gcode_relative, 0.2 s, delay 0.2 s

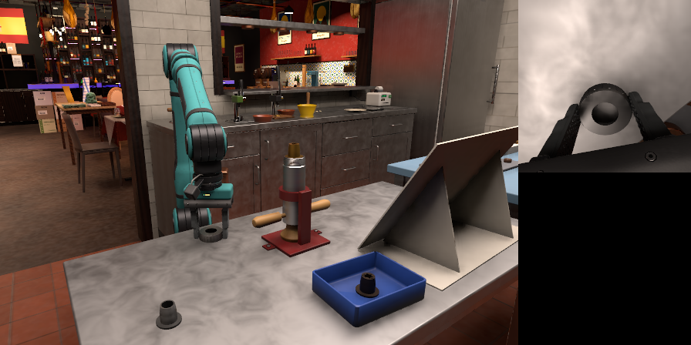R 526 -173 13, 0 0 -100, -65 -76 0, 59. Base. Camera 1229 -555 380, -77 58 -26, 61 79 -1

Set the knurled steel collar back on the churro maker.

G91 G1 X3.8 Y5.2 Z42.0 A0.0 B0.0 C1.7 S49.4
